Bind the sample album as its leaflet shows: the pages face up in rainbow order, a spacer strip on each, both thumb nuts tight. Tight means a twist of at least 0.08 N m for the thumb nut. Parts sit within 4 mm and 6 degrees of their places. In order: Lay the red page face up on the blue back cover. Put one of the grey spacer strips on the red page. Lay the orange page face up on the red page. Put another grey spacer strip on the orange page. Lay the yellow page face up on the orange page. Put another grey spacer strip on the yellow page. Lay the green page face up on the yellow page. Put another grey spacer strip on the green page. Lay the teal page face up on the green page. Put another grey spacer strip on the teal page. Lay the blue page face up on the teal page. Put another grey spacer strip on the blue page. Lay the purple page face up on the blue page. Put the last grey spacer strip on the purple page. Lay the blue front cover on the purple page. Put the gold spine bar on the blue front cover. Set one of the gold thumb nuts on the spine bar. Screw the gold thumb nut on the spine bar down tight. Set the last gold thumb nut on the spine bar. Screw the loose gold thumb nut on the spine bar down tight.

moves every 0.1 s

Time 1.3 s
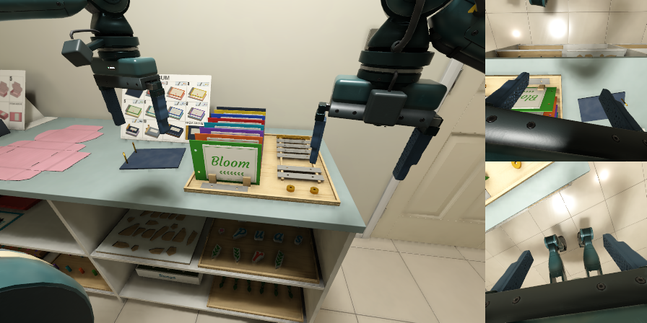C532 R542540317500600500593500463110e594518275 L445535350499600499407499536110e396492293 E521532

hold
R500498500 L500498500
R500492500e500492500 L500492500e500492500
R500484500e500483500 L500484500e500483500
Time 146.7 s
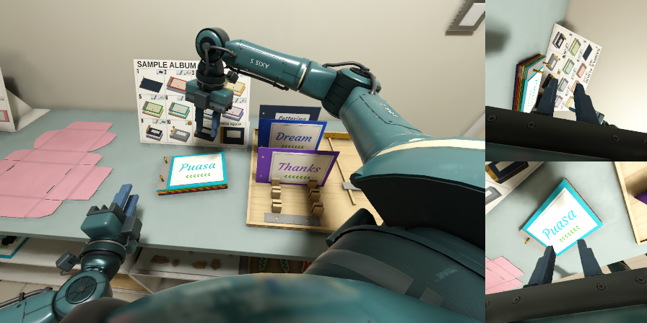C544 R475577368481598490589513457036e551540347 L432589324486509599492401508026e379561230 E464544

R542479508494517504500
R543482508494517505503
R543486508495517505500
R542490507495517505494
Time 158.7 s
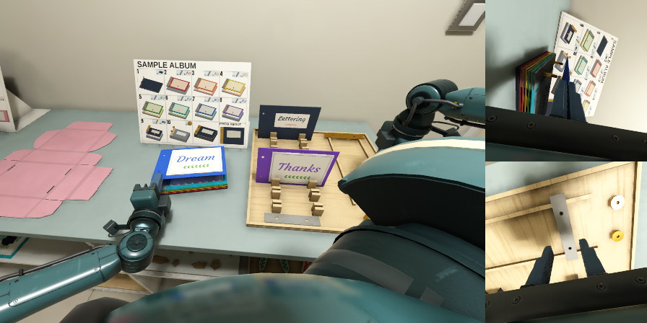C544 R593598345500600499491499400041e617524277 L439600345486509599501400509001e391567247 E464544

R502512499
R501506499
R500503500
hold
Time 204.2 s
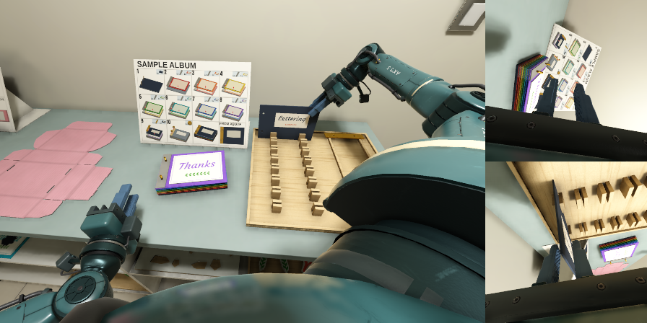C544 R556586405443582508491504400020e594543326 L432589324486509599491401507026e379563229 E464544

hold
hold
hold
R500498500
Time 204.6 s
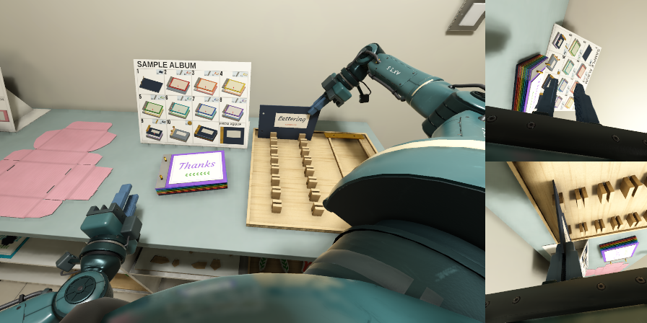C544 R557586405443581508491504400002e594543326 L432589324486509599491401507026e379563229 E464544

R501486500
R501471500
R501456500
R500448501
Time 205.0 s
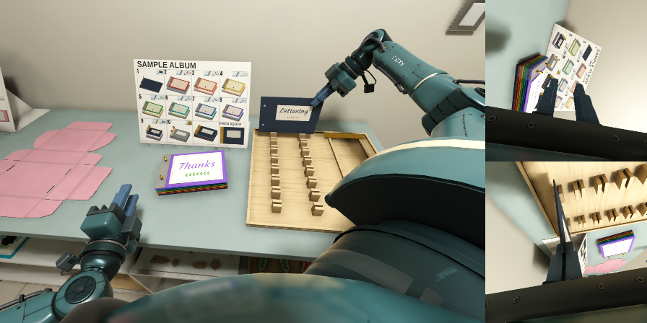C544 R557575406443582508491504400002e593542327 L432589324486509599491401507026e379563229 E464544

R500445502
R499446501
R498445501
R495448499498500500500
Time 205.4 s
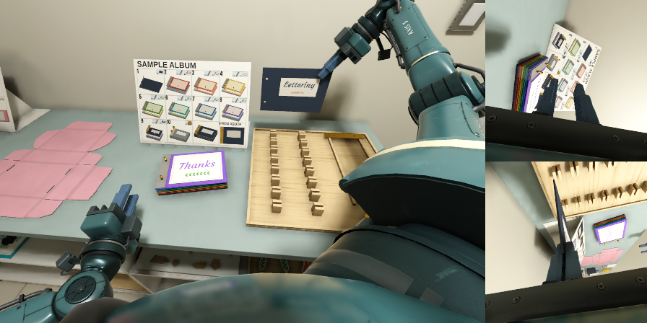C544 R557552406443582508491504400002e585537333 L432589324486509599491401507026e379563229 E464544

R485464493493500500500
R474483487488499501500e483489510
R467501483483499501500e490495504
R463510481481500502500e493500505
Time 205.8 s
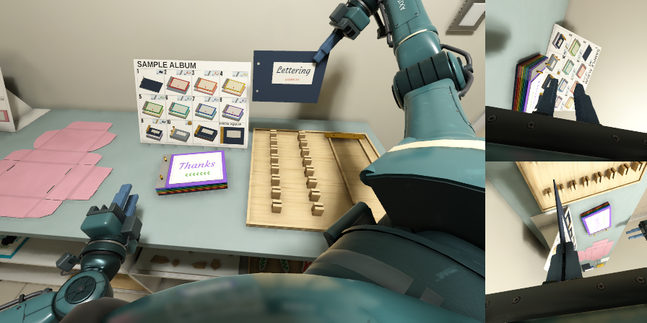C544 R547543401442581494492488401002e578532338 L432590324486509599491401507026e379563229 E464544

R461514480481500502500e494504504
R460514479481499502500e492507504
R461514479481499502500e491509504
R462514479481500502500
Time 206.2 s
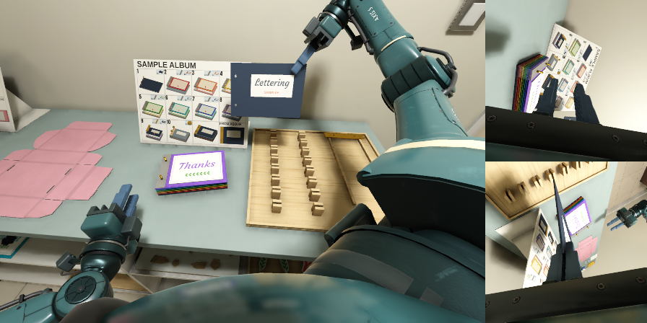C544 R531548392441576472493461408002e575534340 L432590324486509599491401507026e379563229 E464544

R462513481481500502500
R461512482481499501500 L501499501
R462511482481499501500 L504496505504502501500
R462511481481500502500 L508491509510504502500
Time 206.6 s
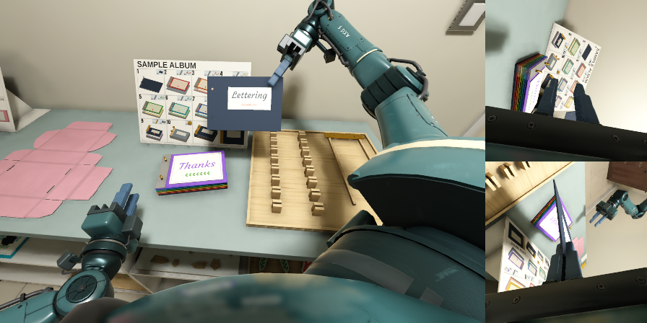C544 R515553384440564452495437423002e568539343 L432589325487507599492400505026e380564229 E464544

R462511482481500502500 L513486513514505503500
R462510483481500502500 L516482515517506503500
R462510483481500501500 L516481515518507503500
R463510482481500501500 L515482514518507504500
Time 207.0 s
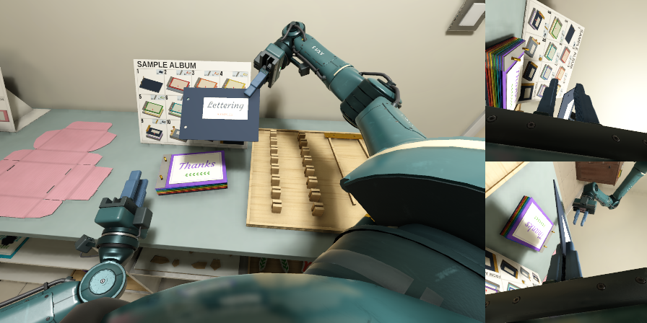C544 R499558377439547437496418443002e561546344 L438582331495483598495402483026e383567233 E464544

R466510484484499502500 L515484513516506504500
R472508488487500502500 L514487511513505503500
R481505492491500501500 L510490507509503501500e507500512
R489502495495500500500 L505494504505502501500
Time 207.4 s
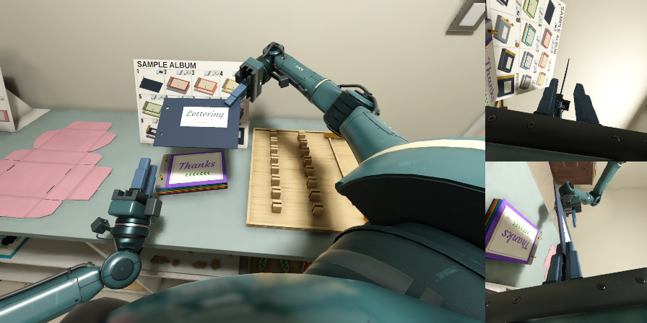C544 R487561371438533428498408460002e554551345 L444577335503465593497407465026e387569239 E464544

R494500497497500500500 L502497502503501501500
L501499501
R499500500
hold
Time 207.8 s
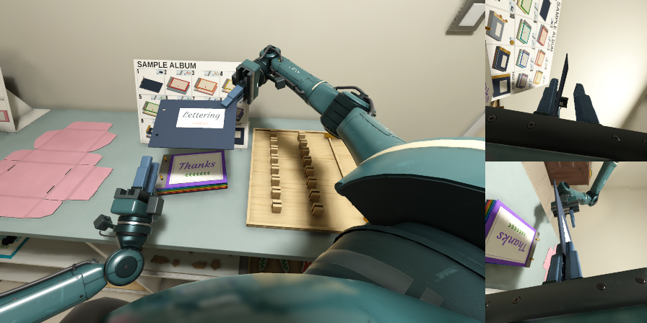C544 R485561371438531428498407463002e553552345 L444576336504462592498407462026e388569240 E464544

hold
hold
L500497510500500500494
L501493520501500500488
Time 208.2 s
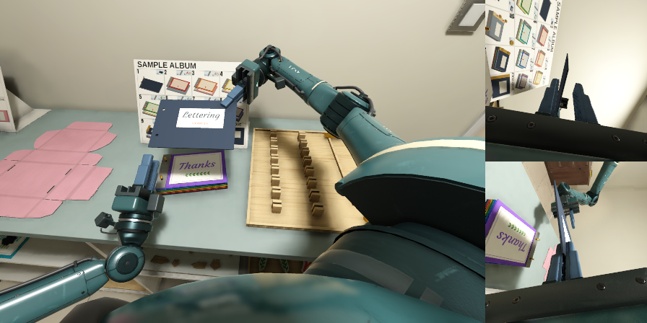C544 R485561371438531428498407462002e553552345 L444575339504462592498408462019e388569241 E464544

L501491524
L501492521
L501494515
L501497510
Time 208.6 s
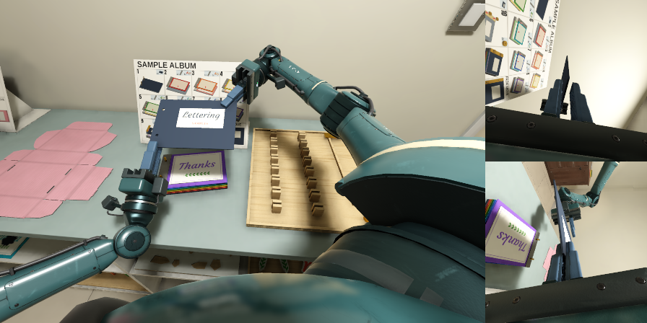C544 R485561371438531428498407462002e553552345 L445572346504461592498408461014e391568246 E464544

L500499506
L500499503500500500503
L500499501
L500499500500500500495
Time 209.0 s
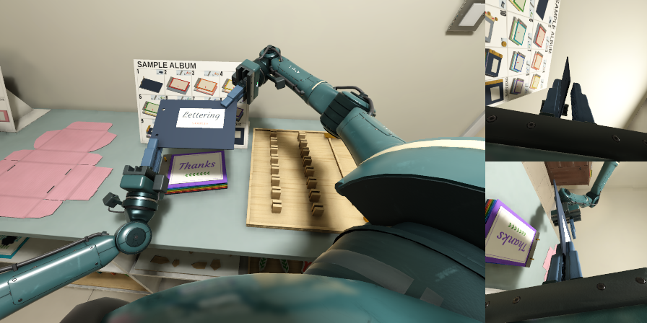C544 R485561371438531428498407462002e553552345 L445572348504461592498408461017e392568247 E464544

L500500500500500500483
L500500500
hold
R500500500499500501500
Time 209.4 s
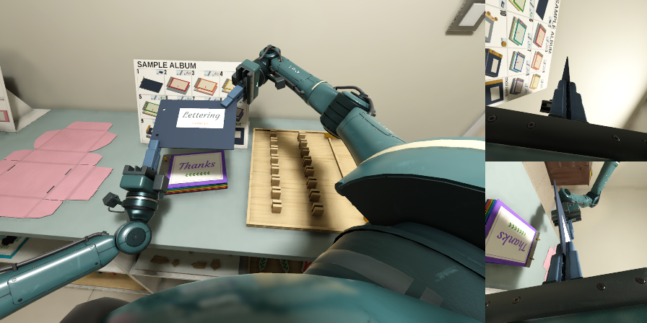C544 R485561371438531428498407462002e553552345 L445572348504461592498408461003e392568247 E464544

R500500500499500501516
hold
R500500500500500500500
hold
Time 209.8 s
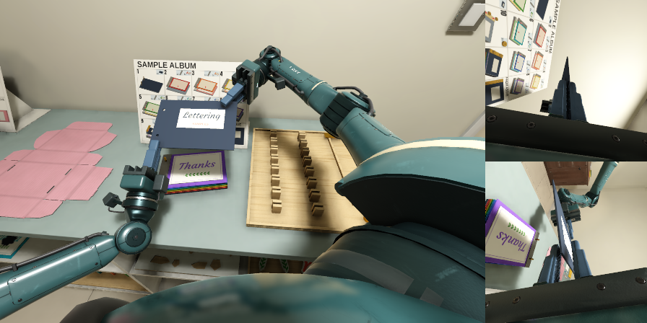C544 R485561371438530427498407463018e553552345 L445572348504461592498408461002e392568247 E464544

R502499500500500500507
R513497503
R527497507501500500505
R535503513504501498500
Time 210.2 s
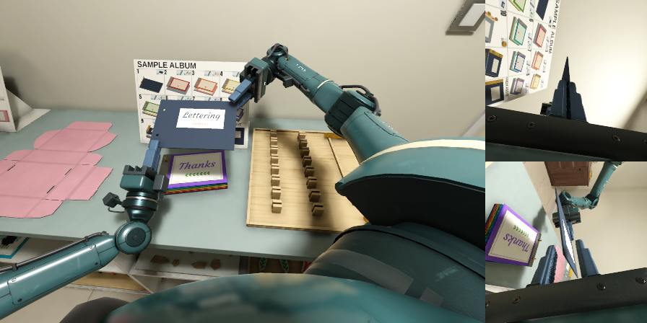C544 R493560373438531428498408462030e555551345 L445572348504461592498408461002e392568247 E464544

R535512517509501495500e513485499 L500501500499500499500
R530520519513501493500e511483499 L498507500496499499500
R526523519515502491500e509490499 L496513499492497499500
R524526518516502490500e509495499 L495520498487495499500
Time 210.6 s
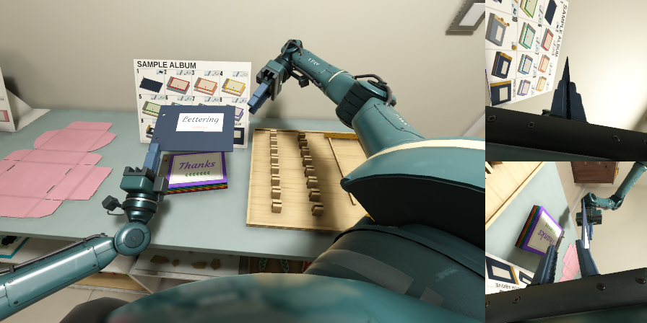C544 R505569381441550437487417446030e560546345 L444575348501469595498405469002e391568246 E464544

R525526517517501490500 L494525498484494499500
R528525517517500490500 L493527497484494500500
R531524518516499490500 L492527496484494500500e498497499
R533522518515498489500 L492528496483494499500e498496501
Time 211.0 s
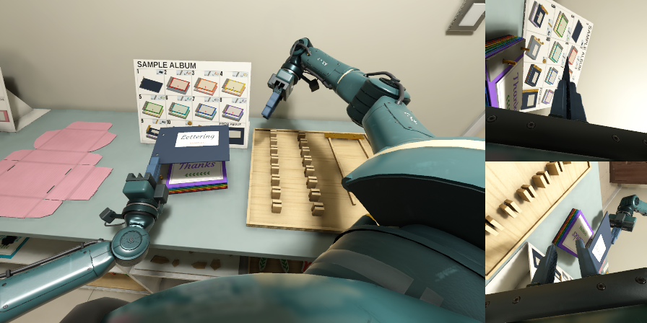C544 R517579388450572451477435428030e564544344 L441587346492493599500400493002e390568245 E464544

R535520518515497488500 L493528496484494499500e500498502
R537517517514496487500 L494528497489496499500e502503501
R539515518514496487500 L496525499495498499500
R540512518513495487500 L498519500498499500500
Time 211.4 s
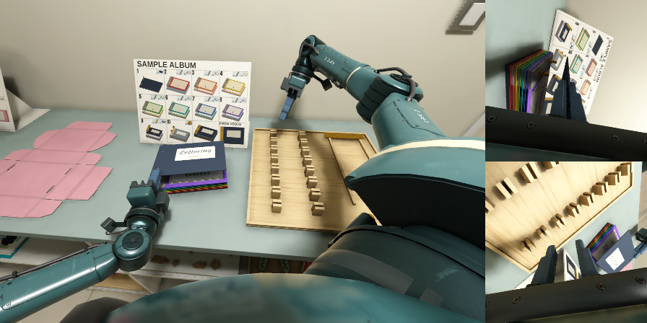C544 R533586395467588465471456415030e568542342 L439598345487507599499400507002e391568245 E464544

R542509517512494487500 L500512500
R544505516511494486500 L500506500
R545502514511494485500 L501503500
R547500513510493485500
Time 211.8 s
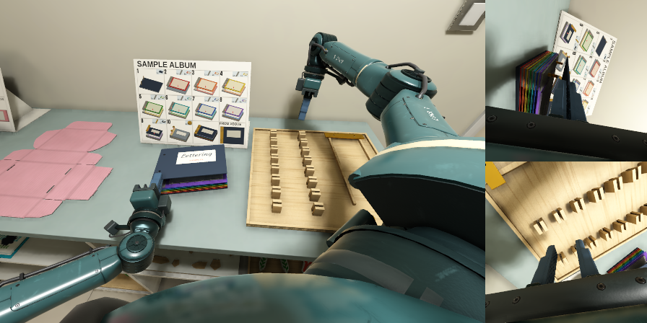C544 R552588402489597478472476407030e572539341 L439600345487507599499400507002e392570245 E464544

R548499512508492485500
R549500511507492484500
R549500510506492484500
R549500510505492484500
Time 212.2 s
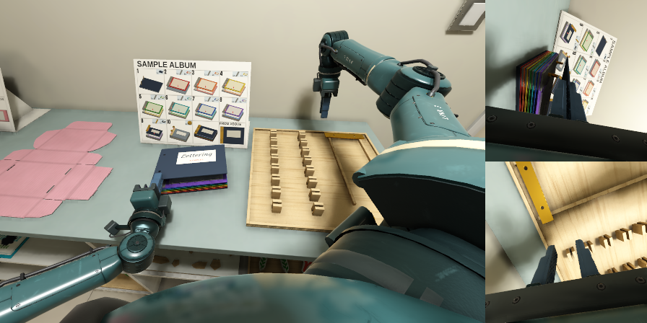C544 R573588406513598488480490402030e575538340 L439600345487507599499400507002e392570245 E464544

R549501509504492483505
R549507507504492484500
R548513505504493486509
R539520502502495491500
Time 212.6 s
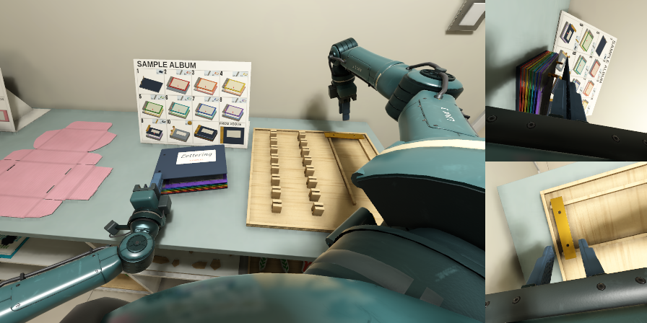C544 R593591409534594495490499401039e579538337 L439600345487507599499400507002e392570245 E464544

R526523501501497495500
R514519500
R507512500501500499503
R503506500
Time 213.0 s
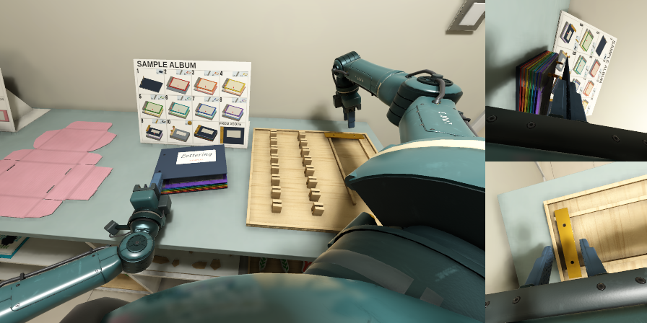C544 R599598409537593497491500400042e580541337 L439600345487507599499400507002e392570245 E464544

R502503500500500500500
hold
hold
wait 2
L499502500500500499500
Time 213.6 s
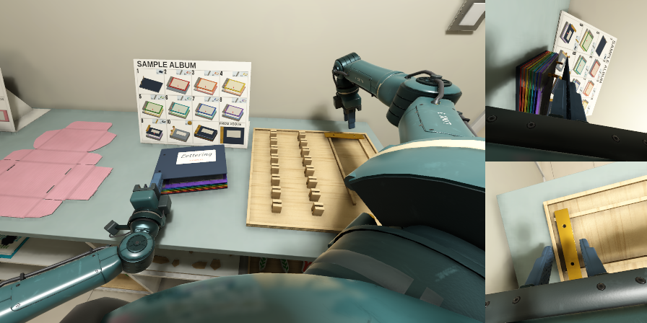C544 R599599409537593496491500400042e580541337 L439600345487507599499400507002e392570245 E464544

L498504500
L498504500
L500503500
L500502500
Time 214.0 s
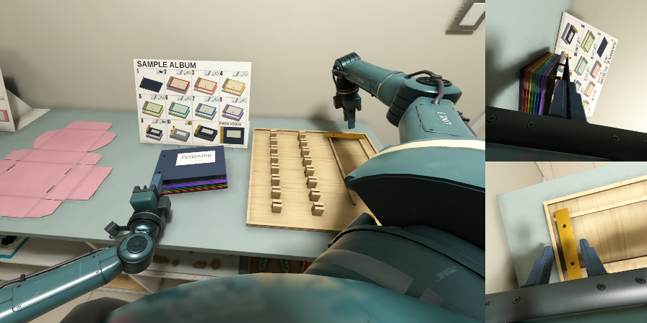C544 R599599409537593496491500400042e580541337 L438602346487508599499400507002e392570245 E464544

L500502499
L500502499
L501502500
L501501501
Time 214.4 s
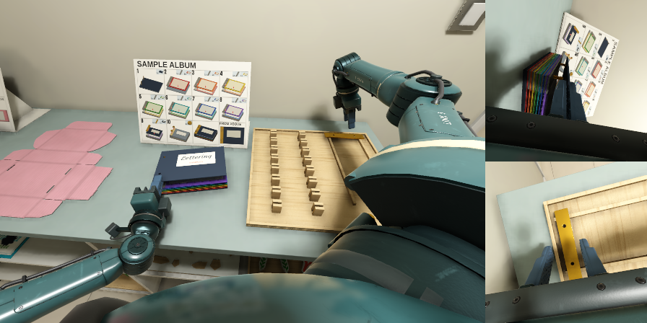C544 R599599409537593496491500400042e580541337 L438603345487508599498400507002e392571245 E464544

L501501501
L500501501
R499502500 L499502500
R495511501
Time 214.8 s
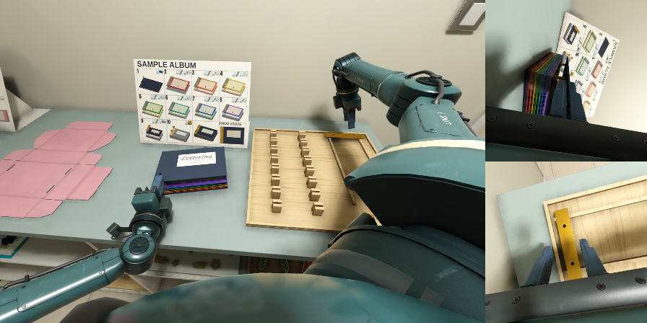C544 R599599409537593496491500400042e580541337 L439603346487508599498400507002e393571245 E464544

R491522501 L500502499
R495527500 L501502499
R502526499 L501502500
R505519499 L500502501
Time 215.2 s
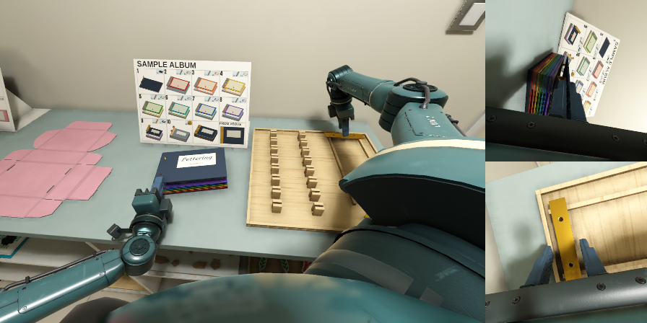C544 R597609409537593496491500400042e578545338 L439604345487508599499400507002e393572245 E464544

R504512500
R503505501 L500502500
R501502500 L500502499
R501501500
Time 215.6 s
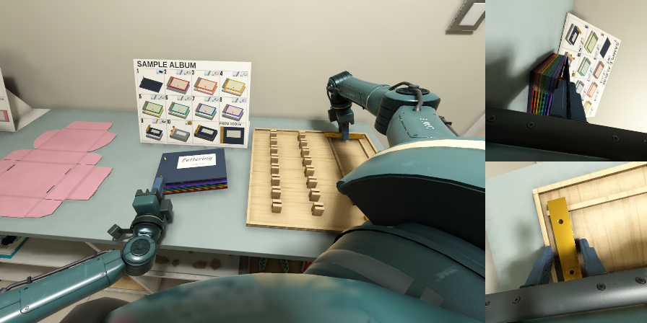C544 R599612409537593496491500400042e577546338 L439605345487508599499400507002e393572245 E464544

hold
hold
R499500500500500500477
L500500500
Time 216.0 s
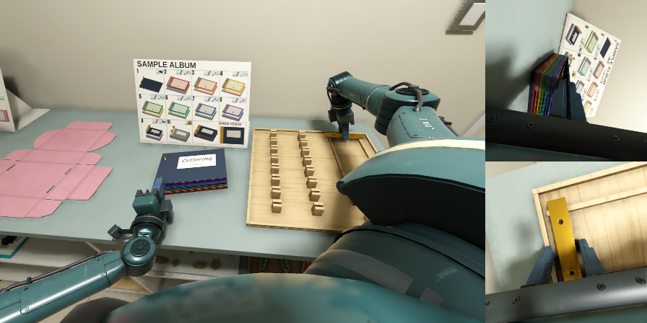C544 R599613409537593496491500400036e577546338 L439605345487508599499400507002e393572245 E464544

hold
hold
R500497500
R501486500
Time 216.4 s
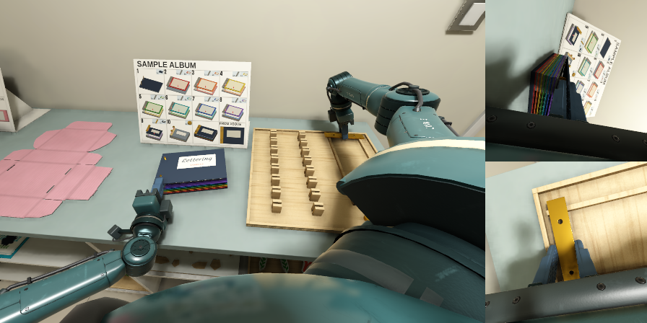C544 R599612409537593496491500400027e577546338 L438605345487508599499400508002e393572245 E464544

R501474500
R501469500
R501472501
R500483501
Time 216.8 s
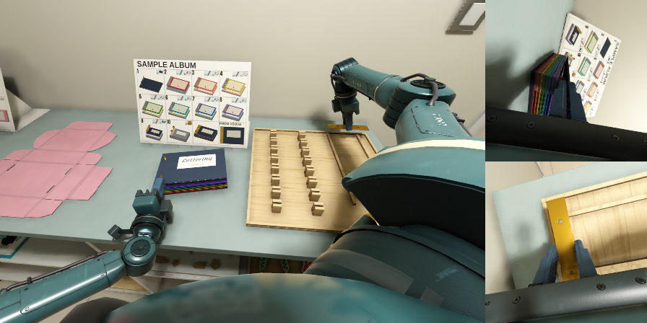C544 R599601410537593497491500400027e579542337 L438605345487508599499400507002e393572245 E464544

R500494500500500500500
hold
hold
R489493500 L500496500501500499515
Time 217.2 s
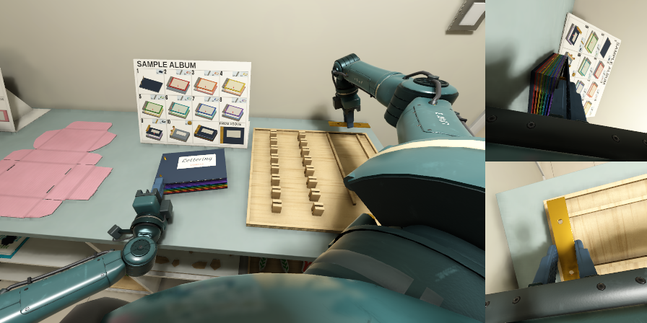C544 R599600410537593497491500400027e579541337 L439605345487508599499400508002e393572245 E464544

R476488501500498500500 L500493500501500499508
R462485499500494500500 L500494500
R455488495500490500500 L500498499
R453491490500486500500 L501499491
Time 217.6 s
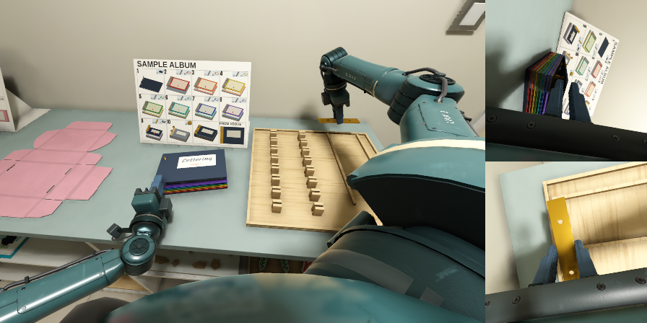C544 R585595409537593500499500400027e581540336 L439603345487507599498400507010e393572245 E464544

R455495487499484500500 L502499481
R458497485499482500500e509495494 L502498471
R458498484499481500500 L500493466500499500510
R458499485500482501500 L491481467500499498500
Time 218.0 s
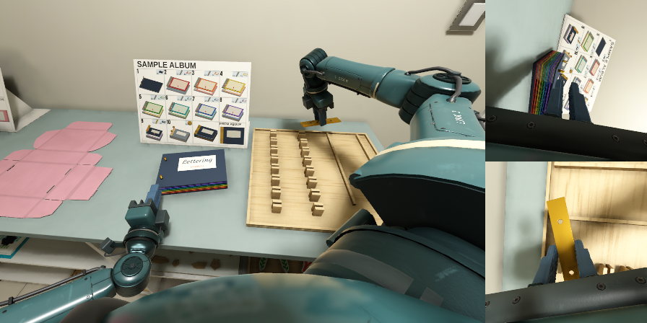C544 R567593404537593509525500403027e584538334 L439602334486507599498400507010e389572239 E464544

R458500486500482501500 L483470471499499496516
R458500487500481500500 L481469479500499495500
R457500486499481500500 L485476485500499496500
R456501486499482500500 L491488493
